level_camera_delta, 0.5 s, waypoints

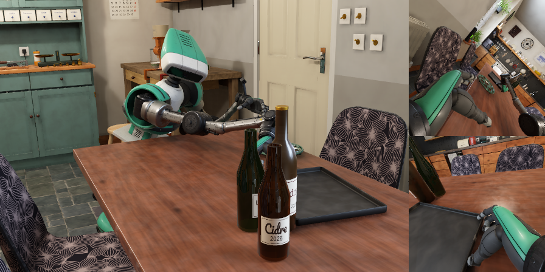R 181 468 1308, 24 71 -66, -95 2 -32, 67, tips 3 -13 120, 15 95 126, 6 43 74, -10 40 66, -21 39 60. L 204 384 1960, -38 13 -92, -92 3 39, 96, tips 15 12 123, 21 -106 124, 4 -106 125, -13 -107 122, -28 -104 102. Camera 1238, -1 25 97, 100 3 0

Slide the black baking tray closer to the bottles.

R490508499501506499499t516505503i488507496m500500499l500500500 L500500499500500500500
